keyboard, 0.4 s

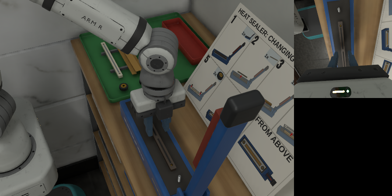R 18 610 517, 0 100 0, 93 0 36, 31. Base. Camera 717, -1 70 71, 100 1 0

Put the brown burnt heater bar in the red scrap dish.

> f18 w1 x3
